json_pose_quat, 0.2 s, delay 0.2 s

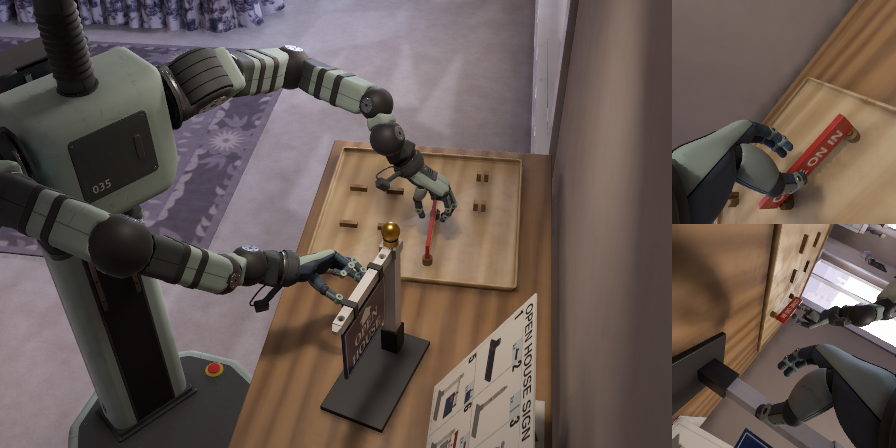R 436 251 870, 84 34 -42, -37 93 0, 51, tips 13 7 105, 20 71 105, 5 71 105, -9 34 55. L 346 556 815, 0 -1 -100, -80 -60 0, 30, tips 13 -18 105, 20 -61 105, 5 -62 105, -8 -34 55. Base. Camera 1237 -424 1918, -59 48 -65, 66 75 -5
{"right": {"position": [0.436, 0.251, 0.870], "rotation": [0.528, -0.158, 0.828, 0.103], "gripper": 0.051, "thumb": [0.013, 0.007, 0.105], "index": [0.020, 0.071, 0.105], "middle": [0.005, 0.071, 0.105], "ring": [-0.009, 0.034, 0.055]}, "left": {"position": [0.346, 0.556, 0.815], "rotation": [0.002, 0.895, -0.445, 0.002], "gripper": 0.030, "thumb": [0.013, -0.018, 0.105], "index": [0.020, -0.061, 0.105], "middle": [0.005, -0.062, 0.105], "ring": [-0.008, -0.034, 0.055]}, "base": [0.000, 0.000, 0.000]}

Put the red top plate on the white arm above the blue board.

{"right": {"index": [0.020, 0.070, 0.105]}, "left": {"position": [0.345, 0.557, 0.791], "rotation": [-0.001, 0.895, -0.445, 0.001], "gripper": 0.016, "thumb": [0.013, -0.026, 0.105], "index": [0.020, -0.054, 0.105], "middle": [0.005, -0.053, 0.105], "ring": [-0.008, -0.034, 0.056]}}
